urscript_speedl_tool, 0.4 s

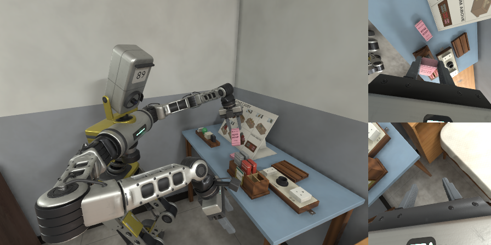R 115 476 373, 50 87 -5, -18 4 -98, 62. L 252 387 833, 27 96 -5, 89 -27 -36, 41. Base. Camera 628, -2 38 92, 100 5 0

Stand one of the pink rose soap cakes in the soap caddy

speedl(in_tool([0.000, 0.000, 0.000, 0.00, 0.00, 0.00]), a=5) # right
rq_move(111) # right
speedl(in_tool([-0.158, 0.202, -0.017, -0.06, 0.74, 1.21]), a=5) # left
rq_move(187) # left
set_base([0.000, 0.000, 0.000])
